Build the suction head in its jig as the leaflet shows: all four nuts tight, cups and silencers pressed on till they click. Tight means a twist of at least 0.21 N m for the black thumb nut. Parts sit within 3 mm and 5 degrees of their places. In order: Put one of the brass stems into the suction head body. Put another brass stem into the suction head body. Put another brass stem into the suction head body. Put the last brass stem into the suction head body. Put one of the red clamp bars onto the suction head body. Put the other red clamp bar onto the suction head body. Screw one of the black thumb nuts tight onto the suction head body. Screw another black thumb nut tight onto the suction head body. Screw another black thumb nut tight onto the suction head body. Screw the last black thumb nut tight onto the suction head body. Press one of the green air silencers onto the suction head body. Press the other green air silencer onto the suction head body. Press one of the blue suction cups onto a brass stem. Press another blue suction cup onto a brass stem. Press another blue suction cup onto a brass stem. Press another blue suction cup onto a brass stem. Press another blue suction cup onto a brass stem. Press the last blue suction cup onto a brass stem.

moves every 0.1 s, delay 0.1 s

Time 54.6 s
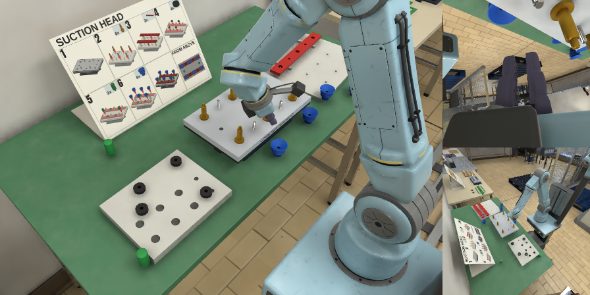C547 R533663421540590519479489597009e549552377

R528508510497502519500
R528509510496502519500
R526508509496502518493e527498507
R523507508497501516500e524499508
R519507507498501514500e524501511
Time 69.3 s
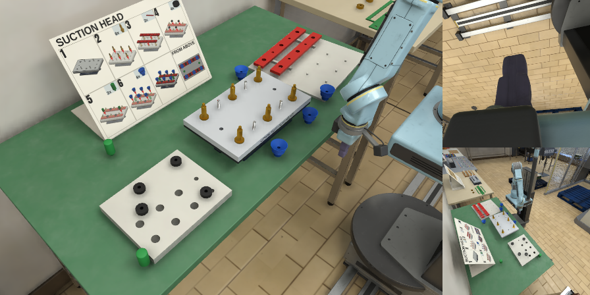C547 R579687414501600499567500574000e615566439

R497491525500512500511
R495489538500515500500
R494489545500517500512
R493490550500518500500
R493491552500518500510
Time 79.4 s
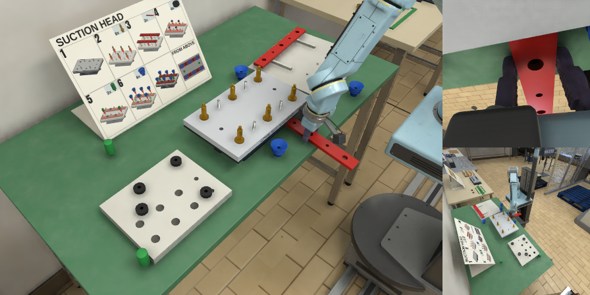C547 R558692433492599507567500574038e605573445

R500500500
hold
R500499499500500500503
R500493499
R501487496500500500489
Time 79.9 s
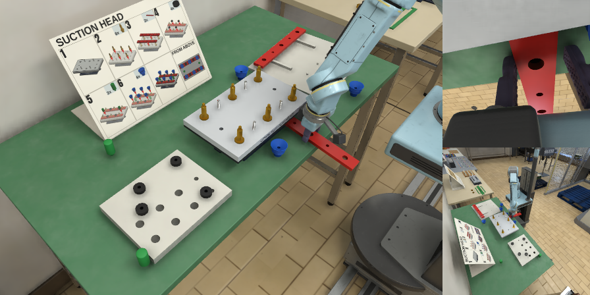C547 R558692433492599507567500574049e605573445

R515489487499500499500
R531497477498500498476
R541500470498500497500
R544500469498500497478
R544500468497500497500
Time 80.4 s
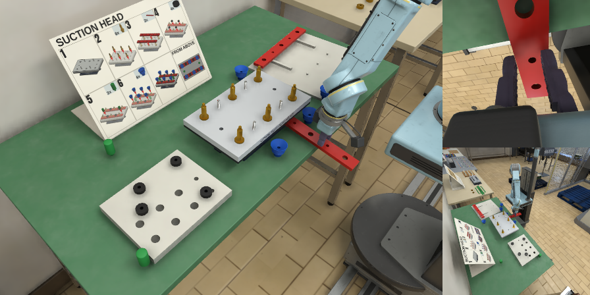C547 R570689424495600505567500574023e612568441

R543501469497500497483
R536502475498500497500
R527504481498500498500e504499492
R513509490
R504514497
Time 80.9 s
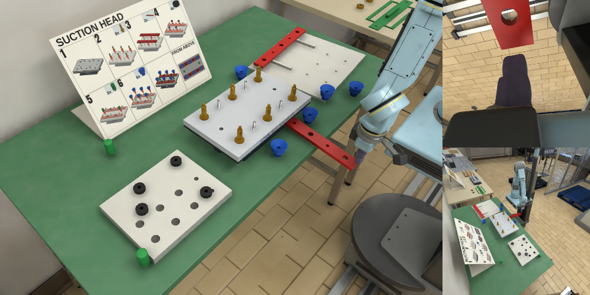C547 R591689410499600500567500574000e618564433

R501515499
R499514501
R496508504
R492502507
R490499510
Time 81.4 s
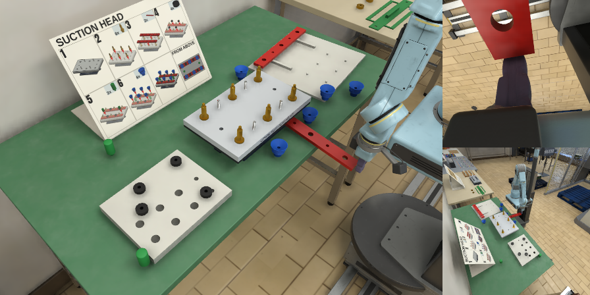C547 R591696409500600500567500574000e614569429

R490498510
R490498509
R489498510500500500500
R489499510
R490499510
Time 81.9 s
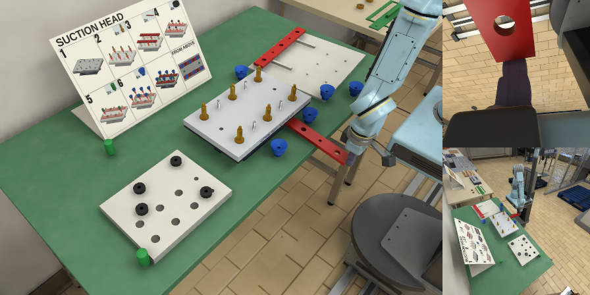C547 R586695415500600500567500574000e612569435

R489499510
R490499509
R490499509
R490499509
R492499508
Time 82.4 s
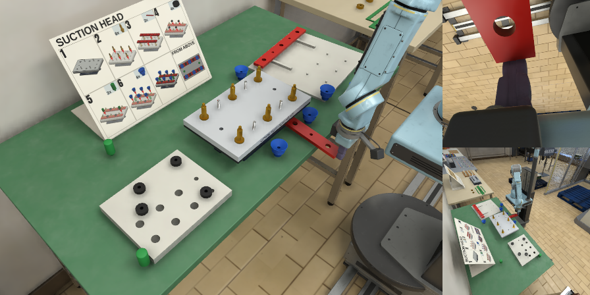C547 R580695420500600500567500574000e610570440

R495499506
R495499505
R494499505
R494499505
hold
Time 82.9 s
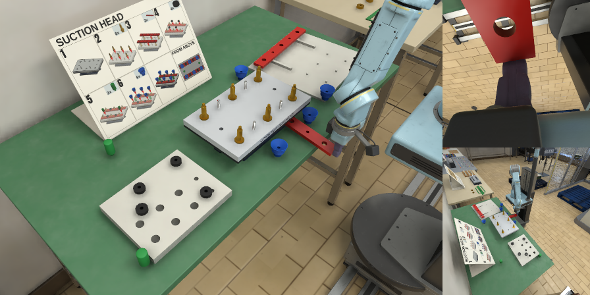C547 R578694421501600499567500574000e609570443

hold
R492499507
R490499509
hold
R490499509
hold
